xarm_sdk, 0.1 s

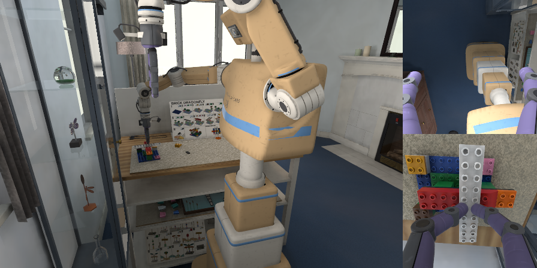R 432 -508 120, 1 2 -100, -9 100 2, 3, tips 0 -10 146, 0 9 147. L 397 182 545, 4 0 -100, 0 -100 0, 126, tips 0 75 146, 0 -74 147. Base. Camera 420 795 641, -22 -91 -35, -97 24 -1
right.set_servo_cartesian([431.5, -508.3, 120.1, 178.8, 0.5, -175.0])
right.set_gripper_position(20)
right.move_thumb(0.0, -10.4, 146.4)
right.move_index(0.0, 9.1, 146.8)
left.set_servo_cartesian([397.4, 182.3, 545.4, -180.0, -2.5, 0.0])
left.set_gripper_position(850)
left.move_thumb(0.0, 74.5, 146.0)
left.move_index(0.0, -74.1, 146.5)
base.move(0.0, 0.0, 0.0)

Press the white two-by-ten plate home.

right.set_servo_cartesian([432.5, -507.7, 118.1, 179.2, 0.2, -175.0])
right.set_gripper_position(24)
right.move_thumb(0.0, -10.7, 146.6)
right.move_index(0.0, 9.5, 146.9)
left.set_servo_cartesian([397.5, 182.3, 545.3, -180.0, -2.5, 0.0])
